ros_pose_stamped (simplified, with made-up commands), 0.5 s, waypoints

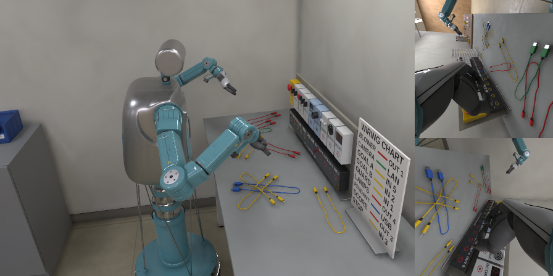R 441 -341 226, 67 0 -74, -1 100 0, 12, tips 17 28 106, 17 66 107, 6 44 75. L 439 348 226, 67 0 -74, 0 100 -1, 11, tips 17 -28 106, 18 -66 108, 6 -44 75. Base. Camera 128 -1585 921, 6 90 -44, 99 -11 -9
right_pose: {position: {x: 0.4407, y: -0.3414, z: 0.2265}, orientation: {x: -0.003, y: 0.934, z: 0.000, w: 0.358}}
right_gripper: {position: 0.0119}
right_thumb: {thumb_x: 0.0170, thumb_y: 0.0281, thumb_z: 0.1062}
right_index: {index_x: 0.0174, index_y: 0.0662, index_z: 0.1075}
right_middle: {middle_x: 0.0062, middle_y: 0.0437, middle_z: 0.0747}
left_pose: {position: {x: 0.4390, y: 0.3485, z: 0.2259}, orientation: {x: -0.004, y: 0.933, z: -0.003, w: 0.359}}
left_gripper: {position: 0.0115}
left_thumb: {thumb_x: 0.0174, thumb_y: -0.0283, thumb_z: 0.1063}
left_index: {index_x: 0.0176, index_y: -0.0660, index_z: 0.1075}
left_middle: {middle_x: 0.0062, middle_y: -0.0435, middle_z: 0.0746}
base: {forward: 0.0000, left: 0.0000, turn_left: 0.000}

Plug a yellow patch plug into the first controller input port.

right_pose: {position: {x: 0.4401, y: -0.3431, z: 0.2260}, orientation: {x: -0.003, y: 0.934, z: 0.000, w: 0.358}}
right_gripper: {position: 0.0121}
right_thumb: {thumb_x: 0.0171, thumb_y: 0.0278, thumb_z: 0.1063}
right_index: {index_x: 0.0171, index_y: 0.0663, index_z: 0.1075}
right_middle: {middle_x: 0.0062, middle_y: 0.0437, middle_z: 0.0748}
left_pose: {position: {x: 0.4385, y: 0.3468, z: 0.2268}, orientation: {x: -0.003, y: 0.933, z: -0.002, w: 0.360}}
left_gripper: {position: 0.0119}
left_thumb: {thumb_x: 0.0171, thumb_y: -0.0276, thumb_z: 0.1066}
left_middle: {middle_x: 0.0062, middle_y: -0.0435, middle_z: 0.0752}
base: {forward: 0.0069, left: 0.0145, turn_left: -0.036}
